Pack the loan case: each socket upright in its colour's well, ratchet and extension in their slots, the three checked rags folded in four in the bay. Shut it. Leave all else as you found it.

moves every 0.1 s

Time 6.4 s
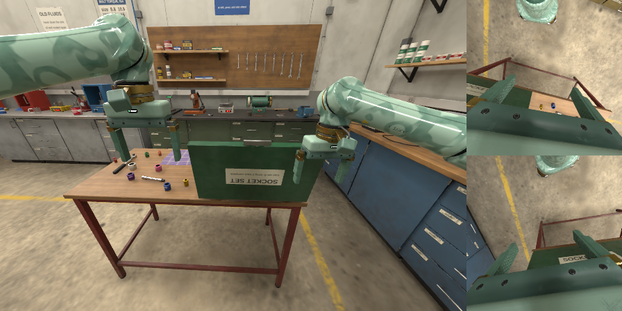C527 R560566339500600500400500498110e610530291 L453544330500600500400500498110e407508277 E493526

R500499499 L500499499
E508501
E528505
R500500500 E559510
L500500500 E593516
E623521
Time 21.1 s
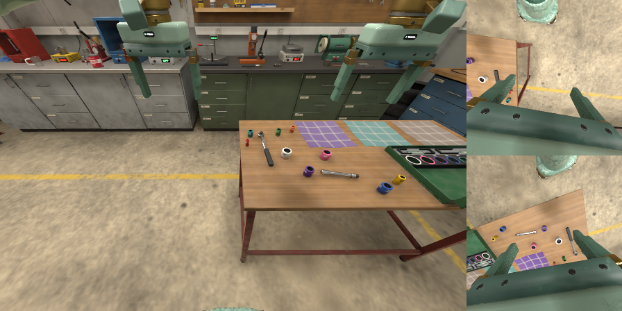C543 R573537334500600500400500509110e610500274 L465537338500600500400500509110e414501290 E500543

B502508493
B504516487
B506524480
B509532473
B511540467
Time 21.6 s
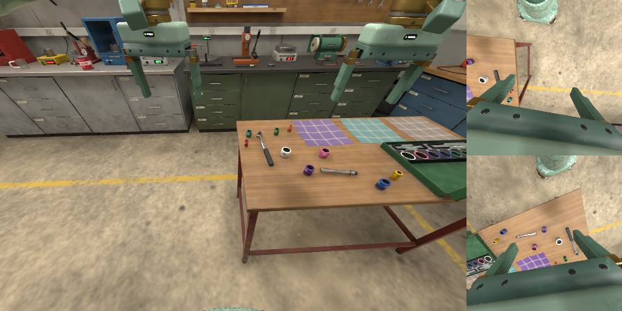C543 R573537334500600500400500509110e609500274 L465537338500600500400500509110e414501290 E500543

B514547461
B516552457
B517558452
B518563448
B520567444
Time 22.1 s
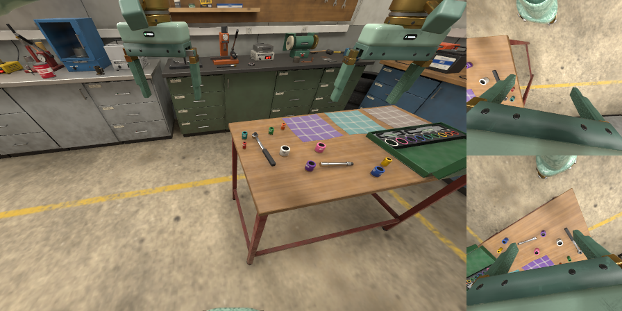C543 R573537334500600500400500509110e609500274 L465537338500600500400500509110e414501290 E500543

B521569443
B522570442
B522570441
B522570441
B521570442
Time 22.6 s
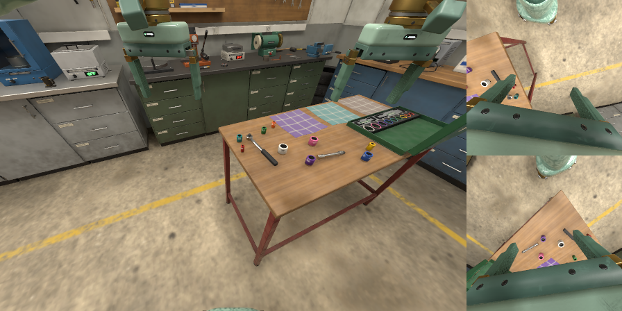C543 R573537334500600500400500509110e609500274 L465537338500600500400500509110e414501290 E500543

B520567444
B519564447
B518560451
B517555454
B515549459
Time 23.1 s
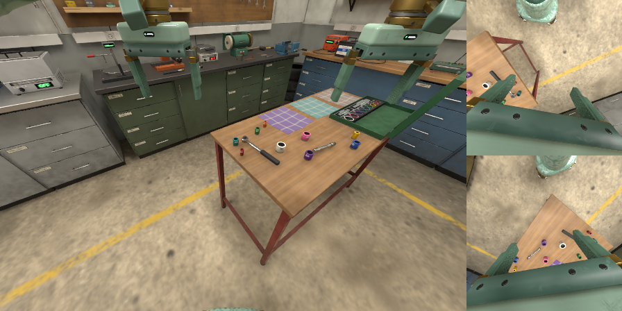C543 R573537334500600500400500509110e610500274 L465537338500600500400500509110e414501290 E500543

B512542465
B510535471
B507527478
B505519484
B503511491
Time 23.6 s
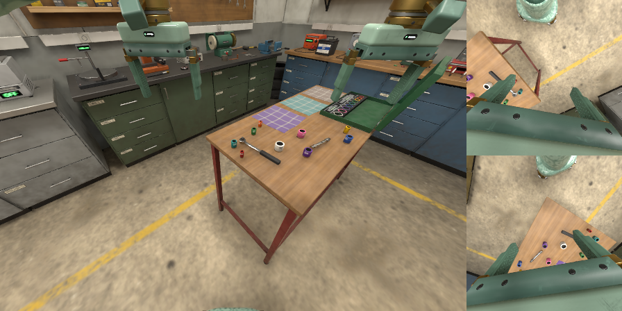C543 R573537334500600500400500509110e610500274 L465537338500600500400500509110e415501290 E500543

B502506495
B502507494
B503514487
B506522478
B508531470
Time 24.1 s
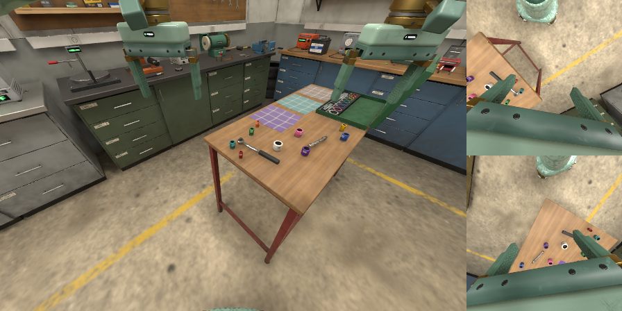C543 R573537334500600500400500509110e609500275 L465537338500600500400500509110e414501290 E500543

B511539462
B513545455
B515551449
B517557445
B519562440
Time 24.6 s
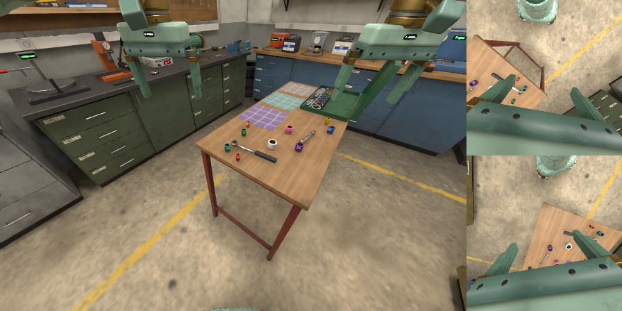C543 R573537334500600500400500509110e609500275 L465537338500600500400500509110e414501290 E500543

B520565436
B521568433
B522571431
B522571431
B522571431
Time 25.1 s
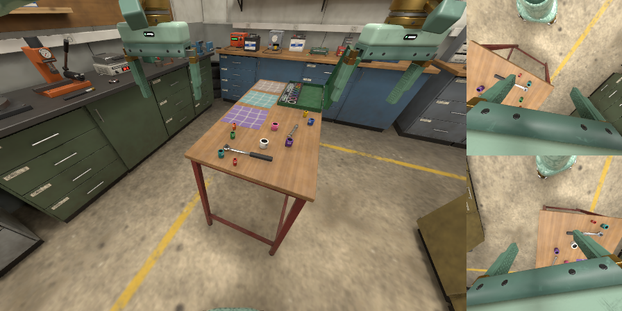C543 R573537334500600500400500509110e610500274 L465537338500600500400500509110e414501290 E500543

B522569432
B521567434
B519563438
B518559443
B516554447
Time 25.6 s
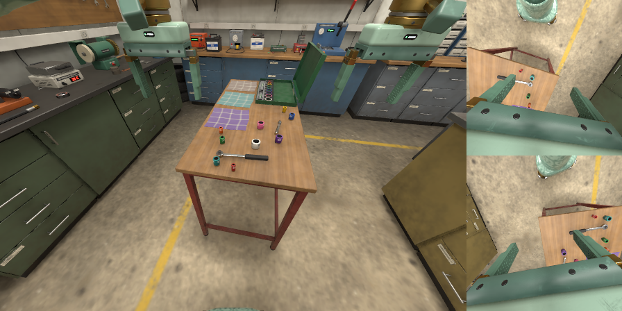C543 R573537334500600500400500509110e610500274 L465537338500600500400500509110e414501290 E500543

B514548453
B512541460
B510534467
B507526475
B505518483
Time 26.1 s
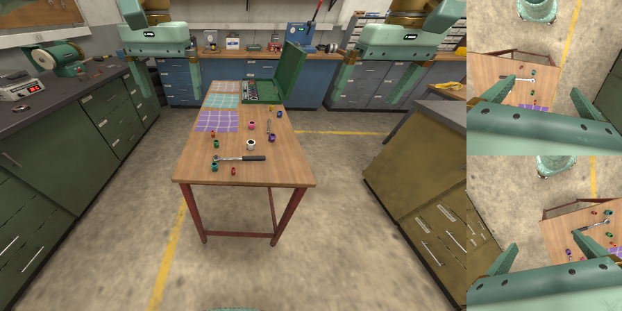C543 R573537334500600500400500509110e610500274 L465537338500600500400500509110e415501290 E500543

B502510490
hold
hold
hold
hold
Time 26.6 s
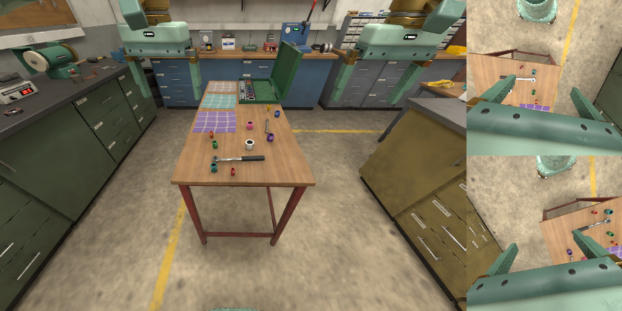C543 R573537334500600500400500509110e609500274 L465537338500600500400500509110e414501290 E500543

hold
B500502499
B500506495
B499511490
B499517485
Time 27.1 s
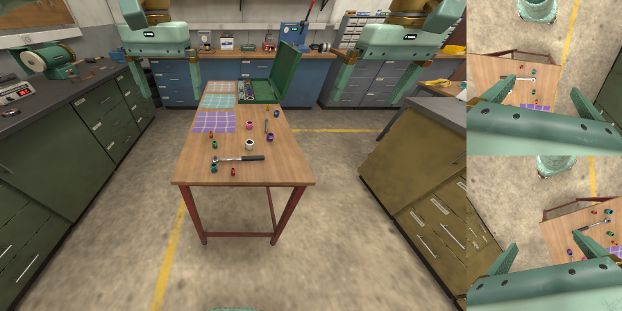C543 R573537334500600500400500509110e609500274 L465537338500600500400500509110e414501290 E500543

B498524481
B498530476
B498535471
B498540467
B498545463
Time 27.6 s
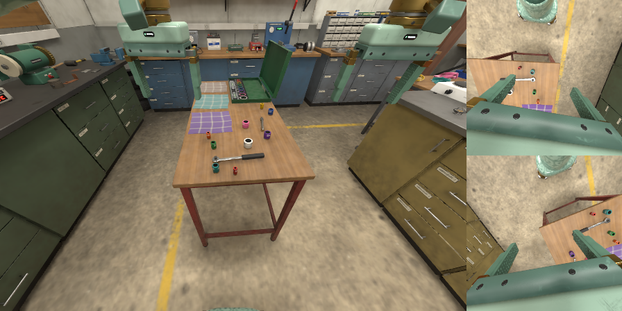C543 R573537334500600500400500509110e609500274 L465537338500600500400500509110e414501290 E500543

B498550459
B498553456
B498556454
B498559452
B497562450
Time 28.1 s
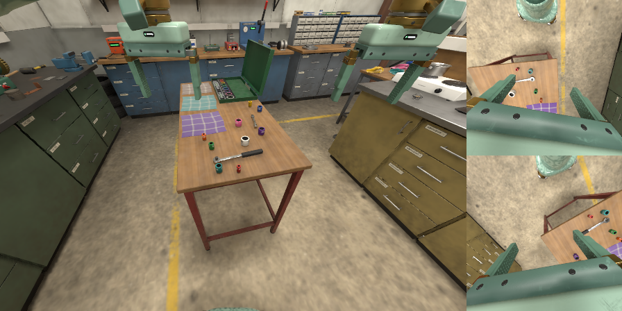C543 R573537334500600500400500509110e609500274 L465537338500600500400500509110e414501290 E500543

B497563448
B498564447
B498565447
B498565447
B498564448
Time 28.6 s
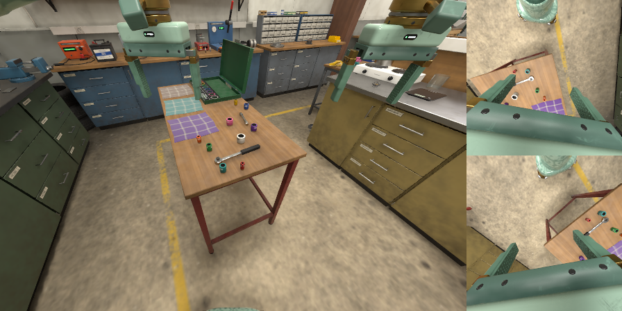C543 R573537334500600500400500509110e610500274 L465537338500600500400500509110e414501290 E500543

B498563448
B498561450
B498559452
B498555455
B498551458
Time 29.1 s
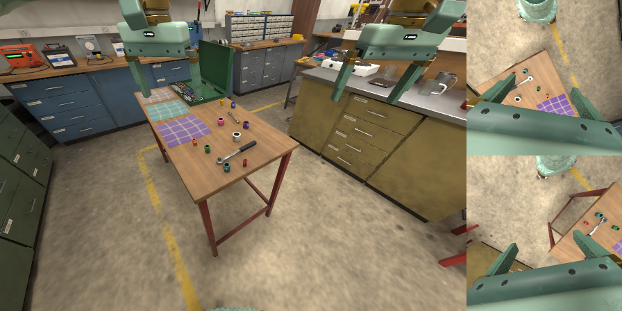C543 R573537334500600500400500509110e610500274 L465537338500600500400500509110e415501290 E500543

B497548461
B497544464
B498538469
B499533473
B499528477
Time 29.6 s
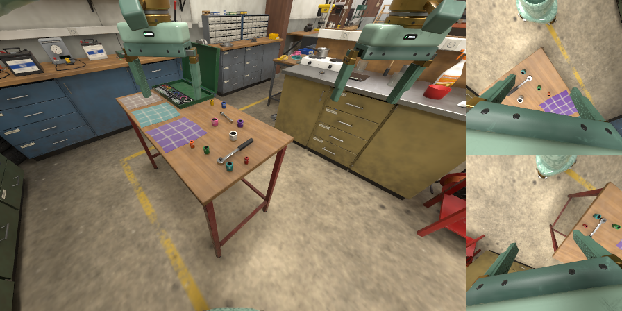C543 R573537334500600500400500509110e610500274 L465537338500600500400500509110e414501290 E500543

B498522482
B498516487
B499510492
B500505496
B501505495
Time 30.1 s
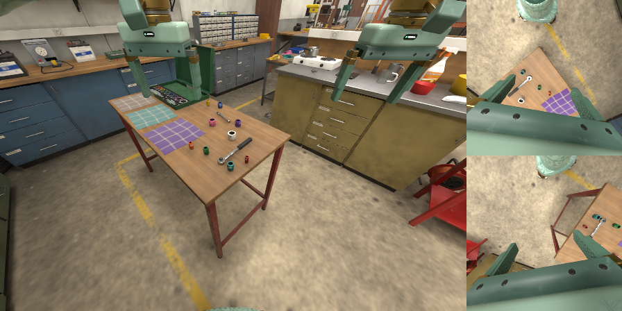C543 R573537334500600500400500509110e610500274 L465537338500600500400500509110e414501290 E500543

B501511489
B501519481
B501527474
B502534466
B503541459
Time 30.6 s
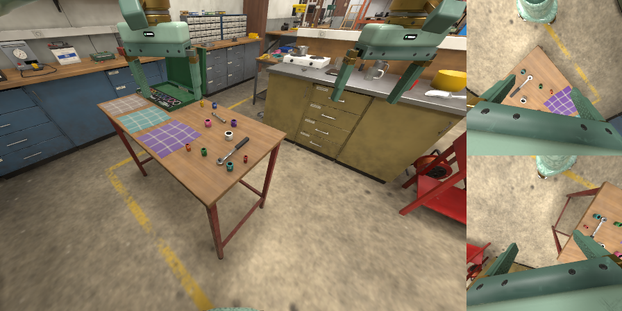C543 R573537334500600500400500509110e609500274 L465537338500600500400500509110e414501290 E500543

B504547453
B505553448
B506558443
B506562439
B506564437
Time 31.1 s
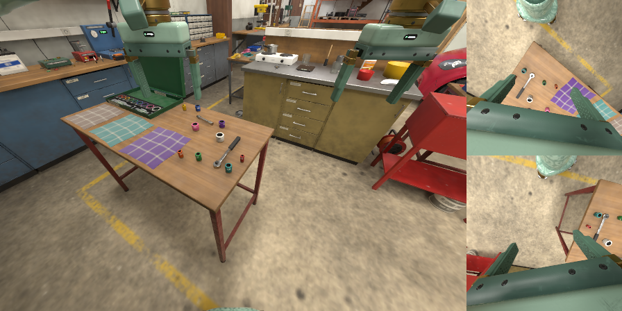C543 R573537334500600500400500509110e610500274 L465537338500600500400500509110e414501290 E500543

B507566435
B507567434
B507568434
B506566435
B506564437
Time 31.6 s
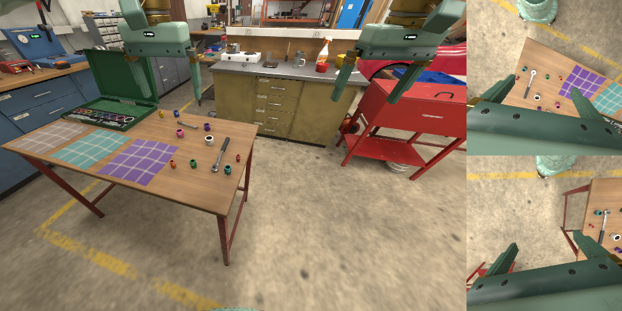C543 R573537334500600500400500509110e610500274 L465537338500600500400500509110e415501290 E500543

B506561439
B505557444
B504552449
B504547454
B504540460
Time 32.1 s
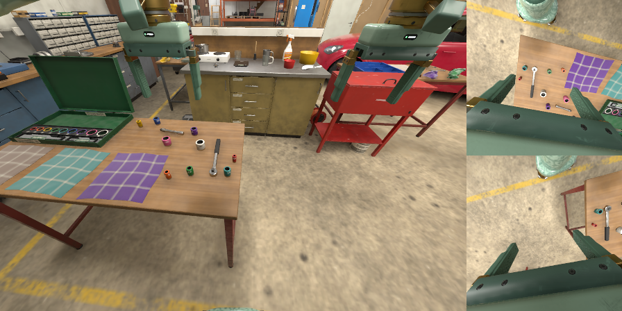C543 R573537334500600500400500509110e610500274 L465537338500600500400500509110e415501290 E500543

B503534466
B502527474
B501519482
B500510490
B500505496
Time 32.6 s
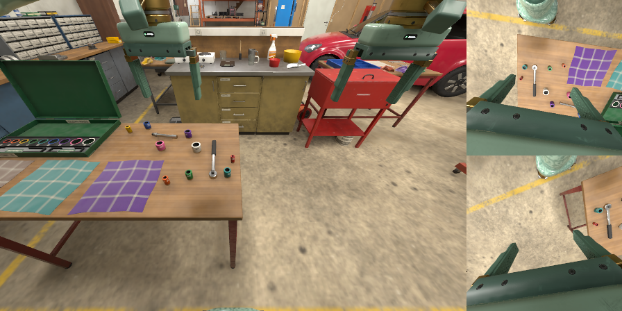C543 R573537334500600500400500509110e610500274 L465537338500600500400500509110e415501290 E500543

B501507500
B503515501
B504524501
B505533500
B507541500
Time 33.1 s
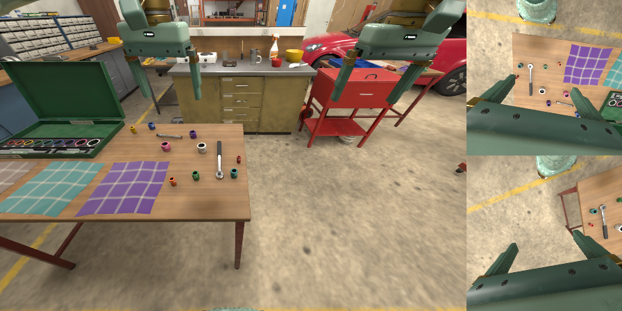C543 R573537334500600500400500509110e609500274 L465537338500600500400500509110e414501290 E500543

B509548500
B509554500
B510560500
B511565500
B512569500
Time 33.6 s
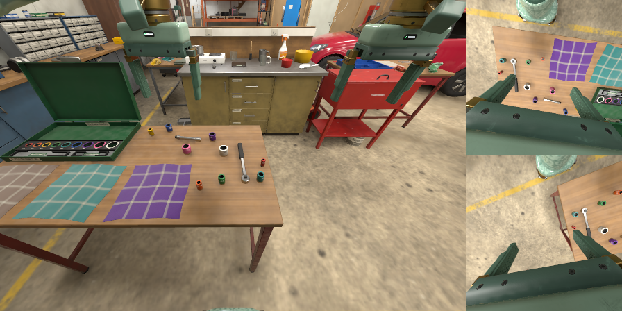C543 R573537334500600500400500509110e609500274 L465537338500600500400500509110e414501290 E500543

B512571501
B512573501
B512573500
B512571500
B512569500
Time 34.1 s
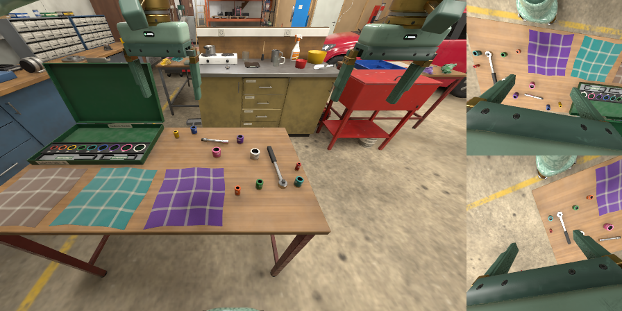C543 R573537334500600500400500509110e610500274 L465537338500600500400500509110e415501290 E500543

B512566500
B511561500
B509556500
B508550500
B507542501
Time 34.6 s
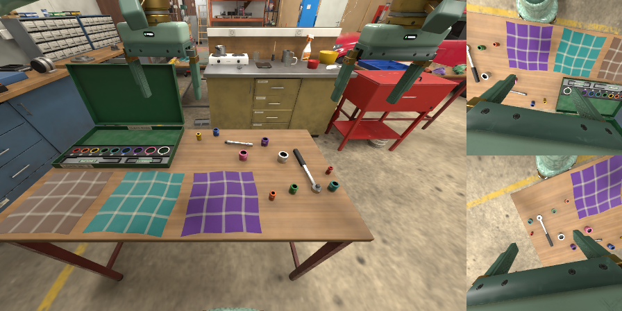C543 R573537334500600500400500509110e610500274 L465537338500600500400500509110e415501290 E500543

B506534501
B505526500
B503518500
B501509500
hold
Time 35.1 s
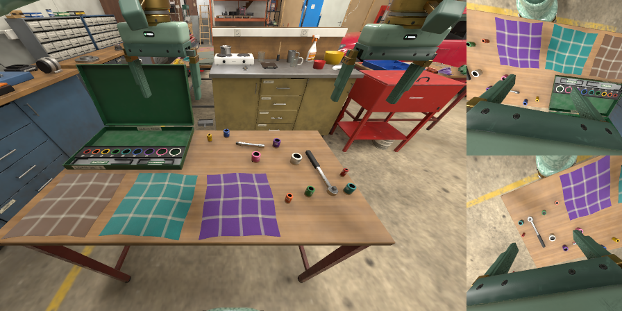C543 R573537334500600500400500509110e610500274 L465537338500600500400500509110e415501290 E500543

hold
hold
hold
hold
hold
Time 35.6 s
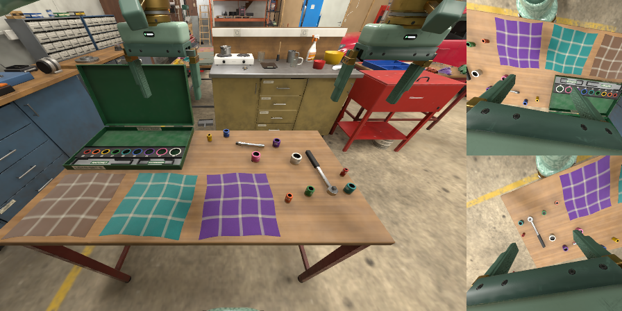C543 R573537334500600500400500509110e610500274 L465537338500600500400500509110e414501290 E500543

hold
hold
hold
hold
R500503500 L500503500
R500512502499500500500e500511504 L500510500e499513504
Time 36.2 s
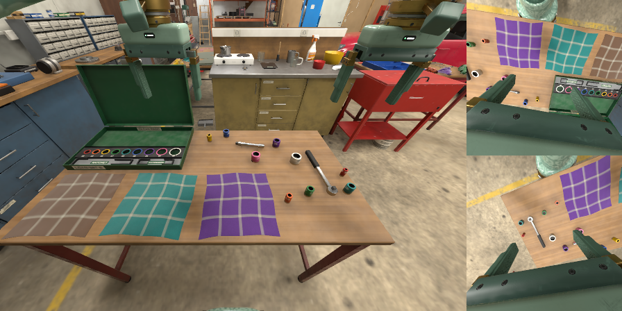C543 R573538334500600500400500509110e610500274 L465538338500600500400500509110e414502290 E500543

R500522504e500521507 L500518501e497523507
R500526503e505531507 L499525502e496524505
R500530503e508535508 L499530504e496520503
R501535504499500500500e505534511 L500530501499500500500e495530509
R500534506498500500500e501529511 L501527501e495537514
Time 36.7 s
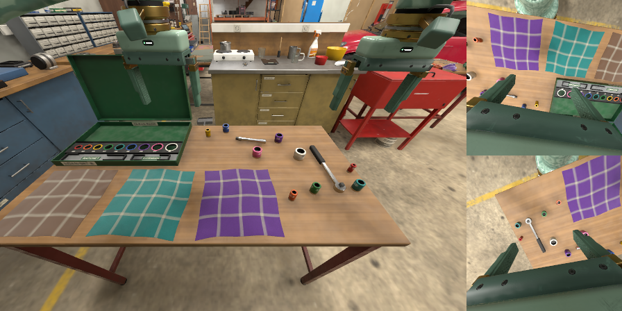C543 R573542332500600498400500509110e612503274 L465540334500600499400500509110e412502289 E500543

R500530508497500500500e500526511 L500526504e497535513
R500528507e500525510 L499528506498500500500e499530511
R500531507498500500500e500527511 L500531507497500500500e500530512
R500531506497500500500e500526511 L501531507497500500500e500529511
R500531507497500500500e499525511 L500530507498500500500e500527510
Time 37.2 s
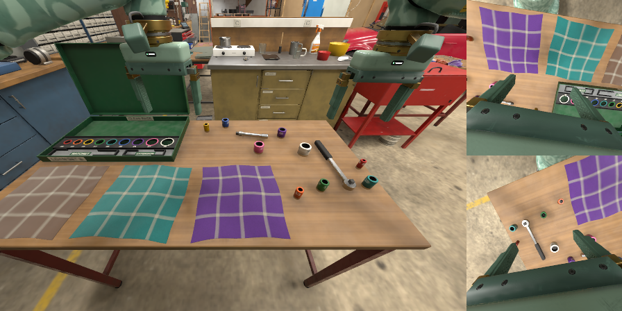C543 R573547330500600493400501509110e612506274 L465544332500600495400501509110e411508290 E500543

R500528506498500500500e499524510 L499528506498500500500e500525510
R500522505498500500500e500522509 L500522505498500500500e501523508
R500511502e500513505 L500511503
hold
hold
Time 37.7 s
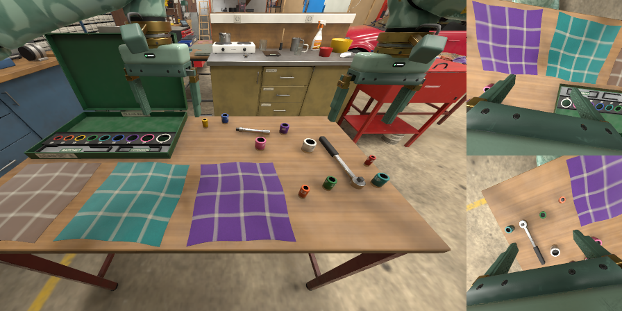C543 R573547329500600491400501509110e612507274 L465544331500600493400501509110e411509290 E500543

L500500498
hold
hold
E500511
E500534
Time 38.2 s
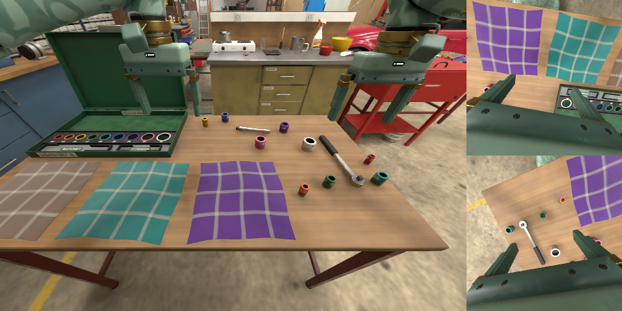C545 R573547329500600491400501509110e612506275 L465544331500600493400501509110e411509290 E500544

E500559
E500569
E500556
hold
hold
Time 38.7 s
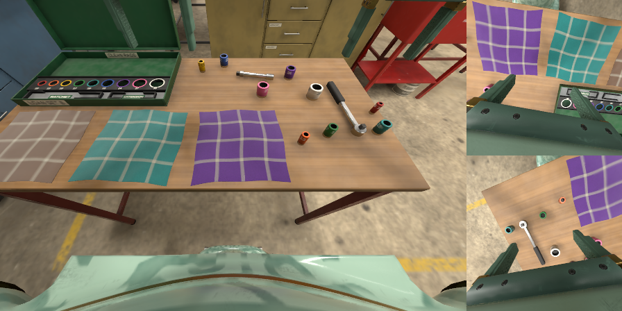C560 R573542333500600491400501509110e612501279 L465539335500600493400501509110e411503294 E500560

hold
hold
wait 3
B501499500
B504497500
R500500500 B508495501
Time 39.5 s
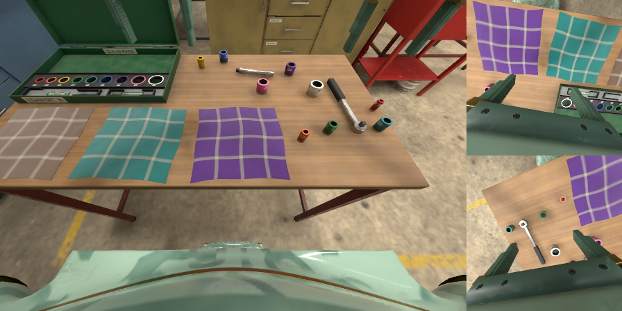C561 R573541333500600491400501509110e611501279 L465538335500600493400501509110e411503294 E500560

B512493501
B515491501
B517489501
B519487501
B520486501
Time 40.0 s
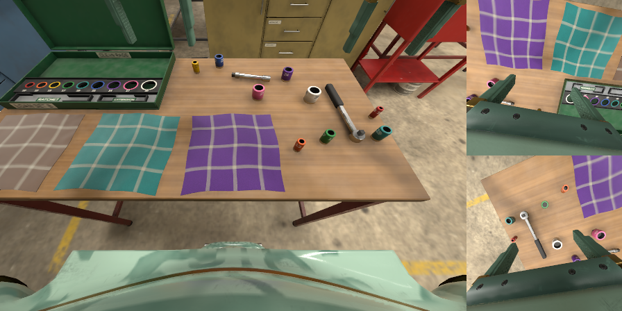C561 R573541333500600491400501509110e611501278 L465538335500600493400501509110e410503293 E500560

B521486501
B521487501
B519488501
B517488501
B515490501
